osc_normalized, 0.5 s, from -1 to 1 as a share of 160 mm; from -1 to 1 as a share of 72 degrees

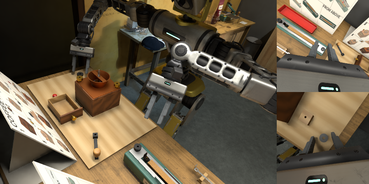R 360 -323 38, 34 31 -89, 67 -74 0, 54. L 462 225 216, 63 23 -74, 34 -94 0, 30. Base. Camera 854 452 643, -63 -49 -61, -70 70 16

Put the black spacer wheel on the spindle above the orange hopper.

[0.006, -0.001, -0.070, 0.000, 0.000, 0.000, 0.01, 0.000, 0.000, 0.000, 0.000, 0.000, 0.000, 0.45, 0.000, 0.000, 0.000]
